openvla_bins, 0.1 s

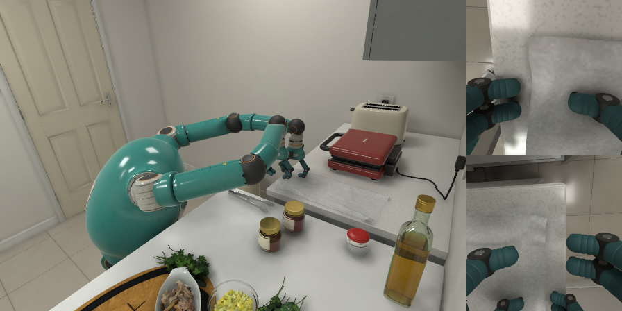R 192 89 1121, 8 90 42, -77 -21 61, 41, tips 0 -32 133, 12 27 130, -12 26 130. L 281 91 1207, 6 90 43, 77 23 -59, 40, tips 0 29 130, 12 -28 131, -12 -27 130. Camera 614, -7 -90 -43

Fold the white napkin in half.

131 127 128 128 128 128 77 128 128 128 128 128 128 128 128 128 128 128 128 128 128 128 84 128 128 128 128 128 128 128 128 128
